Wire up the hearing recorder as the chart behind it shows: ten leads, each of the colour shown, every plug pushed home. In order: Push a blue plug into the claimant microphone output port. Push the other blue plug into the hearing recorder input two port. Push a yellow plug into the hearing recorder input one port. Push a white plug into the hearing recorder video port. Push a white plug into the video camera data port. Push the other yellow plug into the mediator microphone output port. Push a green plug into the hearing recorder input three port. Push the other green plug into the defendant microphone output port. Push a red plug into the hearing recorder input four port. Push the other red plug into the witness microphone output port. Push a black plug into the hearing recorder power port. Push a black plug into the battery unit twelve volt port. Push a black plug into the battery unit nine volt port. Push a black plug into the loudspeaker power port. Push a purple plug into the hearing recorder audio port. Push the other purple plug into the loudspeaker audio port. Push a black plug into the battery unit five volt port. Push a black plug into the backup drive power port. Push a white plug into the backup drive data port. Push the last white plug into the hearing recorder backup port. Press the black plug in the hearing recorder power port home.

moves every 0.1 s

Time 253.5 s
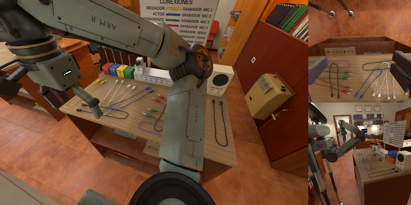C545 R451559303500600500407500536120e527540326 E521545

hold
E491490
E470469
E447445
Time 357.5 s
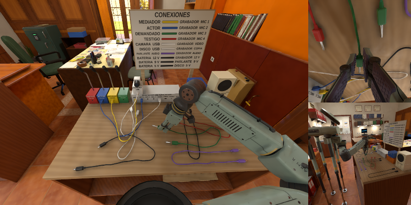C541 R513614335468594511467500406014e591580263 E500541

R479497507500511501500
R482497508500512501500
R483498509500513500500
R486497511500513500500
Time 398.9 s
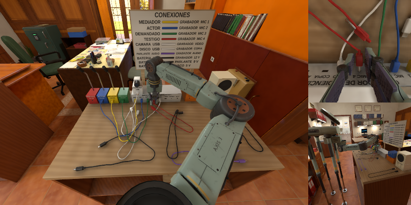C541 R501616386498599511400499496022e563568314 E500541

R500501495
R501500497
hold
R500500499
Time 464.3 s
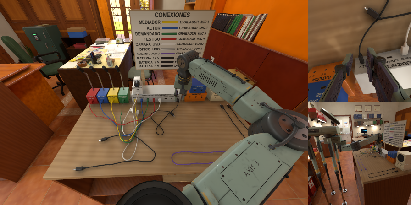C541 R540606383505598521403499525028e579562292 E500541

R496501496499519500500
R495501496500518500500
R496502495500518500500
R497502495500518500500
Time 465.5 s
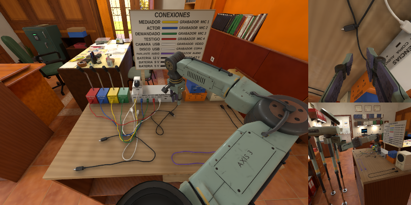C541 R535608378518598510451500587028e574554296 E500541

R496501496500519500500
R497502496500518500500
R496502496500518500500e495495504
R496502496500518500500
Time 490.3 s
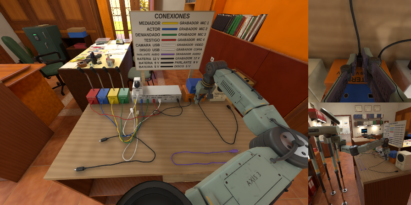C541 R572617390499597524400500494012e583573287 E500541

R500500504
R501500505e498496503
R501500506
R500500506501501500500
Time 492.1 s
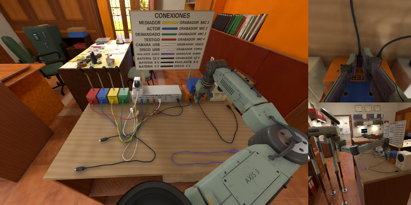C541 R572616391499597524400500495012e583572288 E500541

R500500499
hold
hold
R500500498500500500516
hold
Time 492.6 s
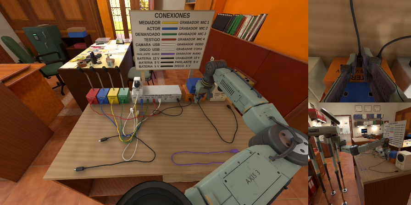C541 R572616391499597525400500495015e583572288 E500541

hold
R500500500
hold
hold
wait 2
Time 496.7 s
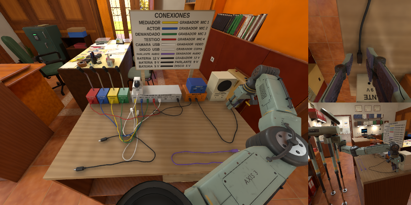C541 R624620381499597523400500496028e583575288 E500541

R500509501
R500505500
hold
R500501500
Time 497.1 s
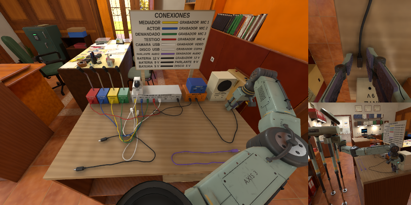C541 R624623381499597523400500496028e583575288 E500541

hold
hold
R500500500499500500480
hold
hold
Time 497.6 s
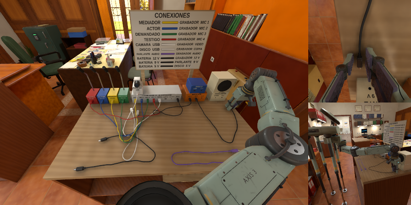C541 R624623381499598522400500496020e583575289 E500541

R500500500
hold
hold
R500500500501500500495
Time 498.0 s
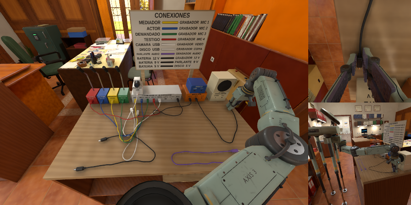C541 R624623381499598522400500496012e583575289 E500541

R500500500501500500504
R500500500500500500500
hold
hold
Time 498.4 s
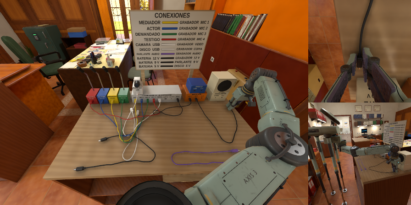C541 R624623381499597522400500496012e583575288 E500541

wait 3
R499498500
R498495500
R497491501
R495489502
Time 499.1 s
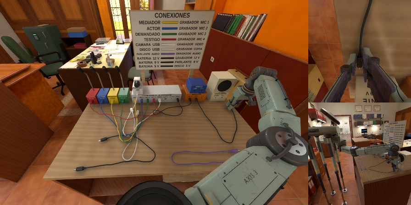C541 R624621381499597522400500496012e583575288 E500541

R491488507500499500500
R488490512500498500500
R489493514
R491496514500499500500
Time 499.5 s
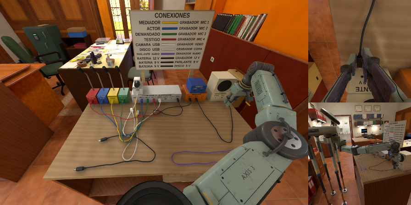C541 R619617385498597522400500495012e581573292 E500541

R495497512500499500500
R497498510
R499499508
R500500505
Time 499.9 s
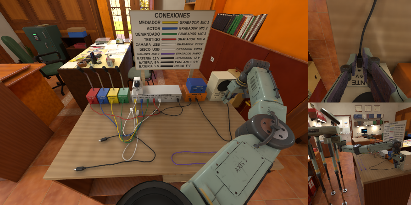C541 R618616389498598522400500494012e578572297 E500541

hold
hold
R500500500
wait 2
R500501501500500501500
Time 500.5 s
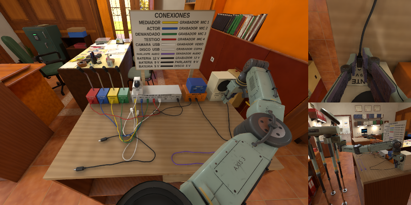C541 R618616390498597522400500494012e577572298 E500541

R500502502
hold
hold
R500500501
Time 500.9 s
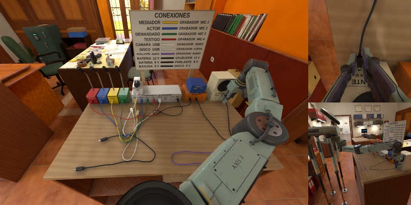C541 R618617391497597522400499494012e576572299 E500541

R500500502
R500500503
R500499503
hold
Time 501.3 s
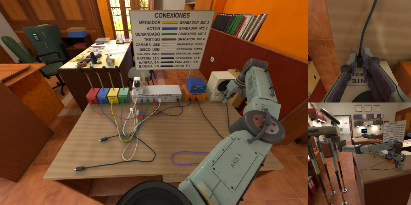C541 R618617392497598522400499494012e575572301 E500541

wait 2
R500500501
R500500502
R500500503
R499500505
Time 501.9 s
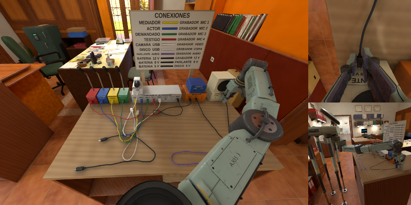C541 R618617392497598522400499494012e575572302 E500541

R499500506
R500500506
R500500507
R500500507
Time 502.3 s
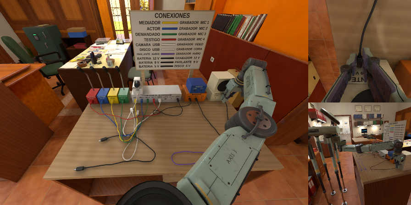C541 R618617393497598521400498493012e572572305 E500541

R500500507
R500500506
hold
hold
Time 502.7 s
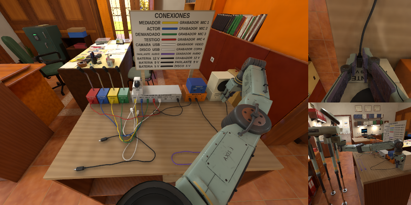C541 R618617394497598521400498494012e571571307 E500541

R500499505
hold
hold
R500500504
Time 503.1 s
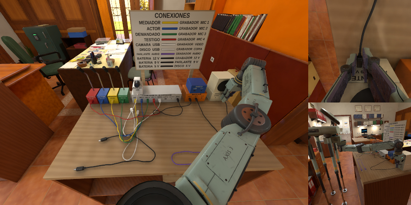C541 R618617394497598521400498494012e571571307 E500541

R500500503
R500500501
R500500499
hold
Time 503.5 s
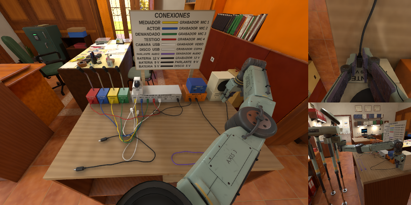C541 R618617393498598522400499494012e573572304 E500541

R500500498
hold
hold
R500500498499500501514
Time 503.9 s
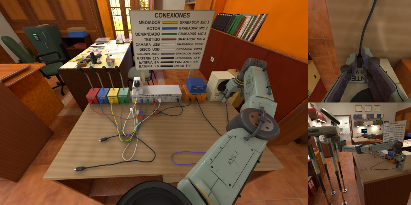C541 R618617393498597523400499494012e574572303 E500541

hold
hold
R500500500
hold
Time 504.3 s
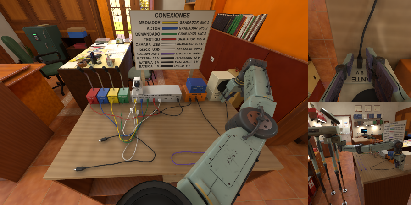C541 R618617393497598522400498494026e573572304 E500541

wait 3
R500499500
R501497498
R501493496
R501488492
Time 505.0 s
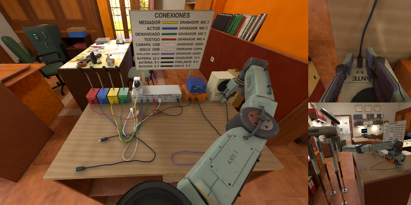C541 R618615392497598522400498494026e573571303 E500541

R500484488
R499483482500503500500e517491473
R496485479500507500500
R494493477500510500500
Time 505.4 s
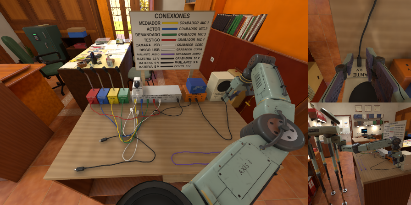C541 R617609386499598522400499499026e580569293 E500541

R492499478499512501500
R492502478499514501500
R491501478499514501500e511498471
R491502478499513501500
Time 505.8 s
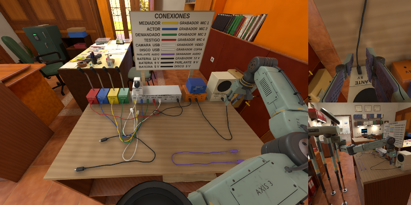C541 R614609376503598521401499517026e586569279 E500541

R492502478499513501500
R492501478500513501500
R492500477500514501500
R492501477499513501500e504496477
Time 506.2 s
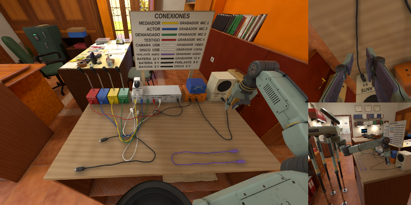C541 R611609367506598521407498536026e589569268 E500541

R491502477499513501500
R492502477499513501500
R492501477499513501500
R492501477499514501500
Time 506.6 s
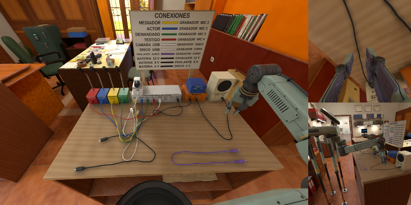C541 R607610357509598518415498553026e591567258 E500541

R492501478499513501500e500495480
R492501477499513501500
R492501478499513501500
R492501477499513501500
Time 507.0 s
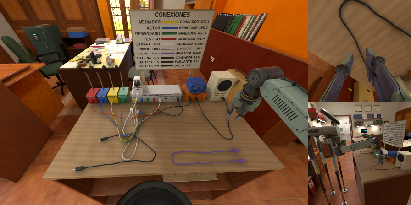C541 R604609348512598515427498568026e591565250 E500541

R493502477499513501500
R492502478499513501500e499495482
R491501478499514501500
R491500477499514501500
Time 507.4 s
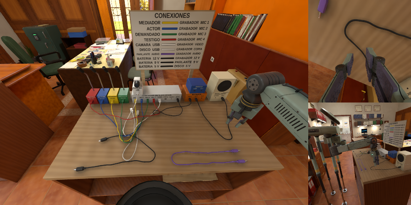C541 R600611339514598512442498581026e590565242 E500541

R492501477499513501500
R492501478499513501500
R492501478499514501500e496494483
R492501478499513500500
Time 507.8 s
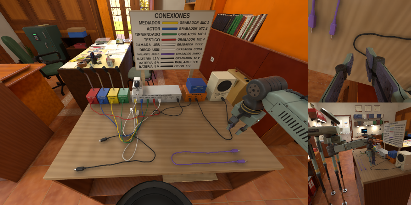C541 R597611329515599509459498591026e589563234 E500541

R492502478499513500500
R491502478499513501500
R491501478499513501500
R491501479500513501500e494495484
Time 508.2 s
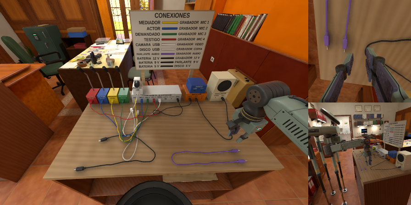C541 R593612320516599505477499597026e587562227 E500541

R492501479500512501500
R493501483499510501500
R495501486499508500500
R497501491499505500500
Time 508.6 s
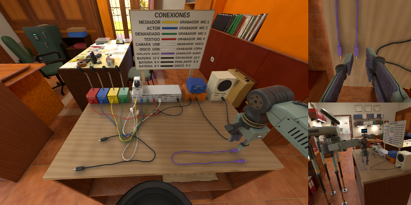C541 R590612312516599502492499600026e585560221 E500541

R498500494500503500500
hold
hold
hold
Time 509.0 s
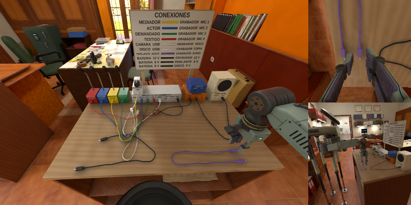C541 R590612311516599502494499600026e585560220 E500541

R500502500
R500505500
R501509501499499501500
R501512501
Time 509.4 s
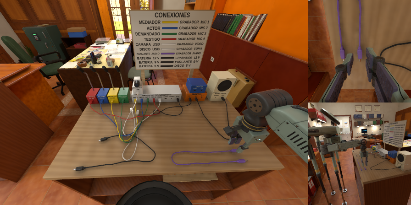C541 R590614311515599501494500600026e585561220 E500541

R501515501500498500500
R500516501
R500516500500499500500e501505499
R500514500
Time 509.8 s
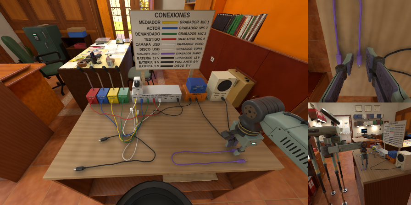C541 R590621311515599501492500600026e586564220 E500541

R501509500
R500506500
hold
hold
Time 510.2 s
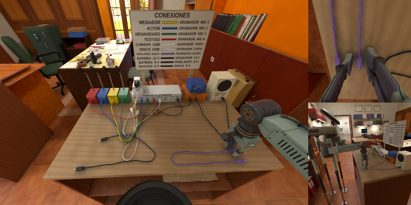C541 R590623311515599501492500600026e586565220 E500541

R500501500500500500481
hold
hold
hold
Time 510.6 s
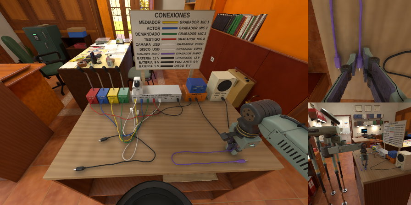C541 R590623311515599502492500600012e586566220 E500541

hold
hold
hold
hold
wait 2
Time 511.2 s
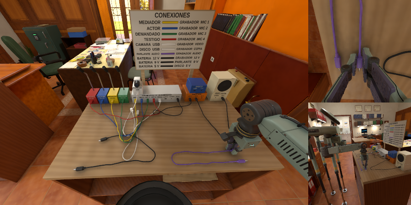C541 R590623311515599501492500600011e586566220 E500541

R500497501
R500492503
R500485506
R499481510500499500500
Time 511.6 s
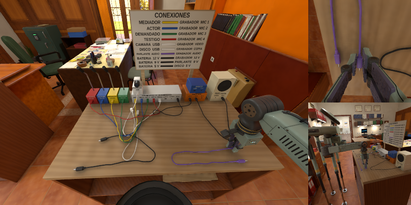C541 R590619313515599501492500600011e586564222 E500541

R495479515500496500500
R491480519500492500500e502488519
R489486521500489500500
R488493521500488500500
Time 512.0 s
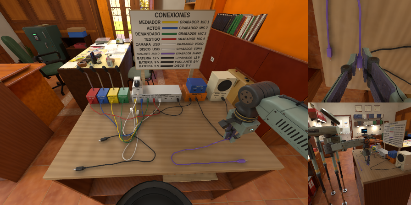C541 R586612321515599503480500598011e587560229 E500541

R487496521500487500500
R486497520500487500500
R485497520501487500500
R485497522501487500500e502498519
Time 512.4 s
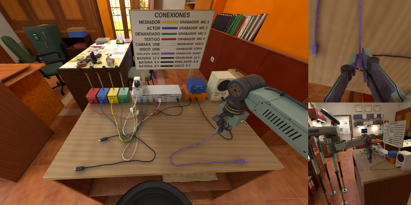C541 R580611329514599506462500592011e589560237 E500541

R486497523500487500500
R487497523500486500500
R487496522501486500500
R487496521501487500500
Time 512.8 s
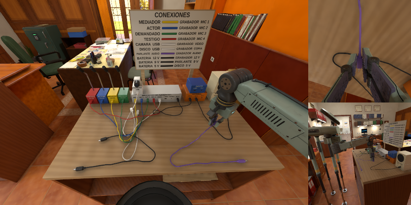C541 R575609339513599509444500583011e589560246 E500541

R487497520500487500500
R487497521500487500500
R486498520501487500500e499498519
R484498521501487500500
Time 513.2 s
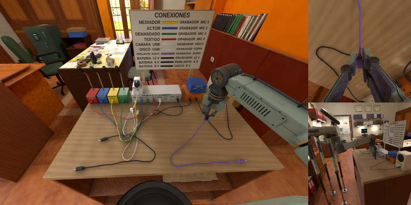C541 R569608347511599511430500571011e589561254 E500541

R484499520501487500500
R484500520500487500500
R483501519500487500500
R481502518500487499500
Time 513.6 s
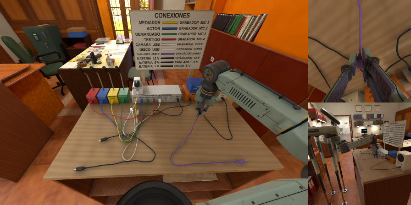C541 R562608355509599513418500557011e589561263 E500541

R480504517501487499500
R479504517501487500500e496501519
R480504517501487500500
R480503517501487500500
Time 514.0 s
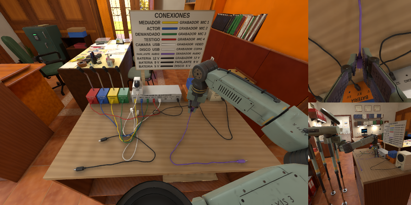C541 R554610363507599515408500540011e587562271 E500541

R480504516500487500500
R479504516500487500500
R479504516500487500500
R480505516501488500500
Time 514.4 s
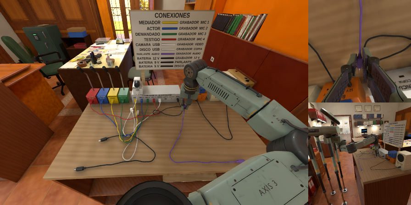C541 R545612369504599516402500522011e585564280 E500541

R479505516501488500500e493502518
R479505516501488500500
R481504515500489500500
R484503514500490500500
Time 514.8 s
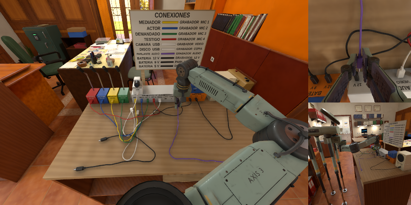C541 R537614376501599517400500506011e582565288 E500541

R486502513501491500500
R487503513501492500500
R491504512500495500500
R494505513500496500500
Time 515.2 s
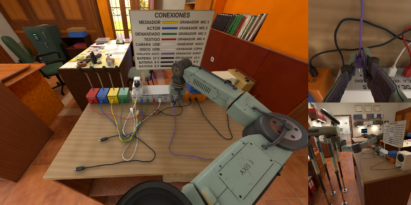C541 R532615381500599517400500496011e579567294 E500541

R497505512
R498505511e495499507
R499503508
R500501505
